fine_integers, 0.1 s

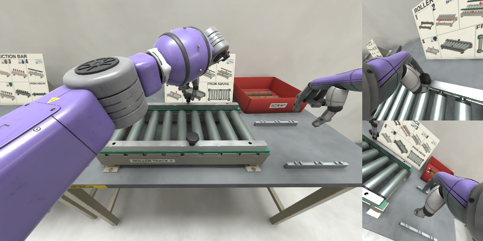R 482 -357 1002, 0 0 -100, 100 0 0, 36, tips 15 12 124, 15 82 126, 7 44 74, -10 41 66. L 684 -31 957, 0 0 -100, -76 -65 0, 21, tips 15 -21 124, 15 -69 125, 6 -45 63, -10 -43 56. Base. Head 0 39. Camera 202 0 1204, 78 0 -63, 0 -100 0
48157,-35712,100229,-22190,-22218,11,3589,1488,1179,12418,1536,8163,12564,661,4373,7406,-1013,4066,6569,68387,-3053,95749,28497,-13210,73,2076,1545,-2116,12432,1516,-6929,12547,642,-4456,6267,-1006,-4308,5556,0,0,0,7,6784

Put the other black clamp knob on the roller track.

48138,-35701,100218,-22190,-22219,12,3610,1455,1119,12414,1540,8147,12486,662,4375,7416,-1015,4065,6578,68387,-3053,95449,28496,-13212,70,545,1636,-3922,12033,1735,-5201,12087,644,-4462,6266,-1002,-4232,5626,6,-6,0,7,6782
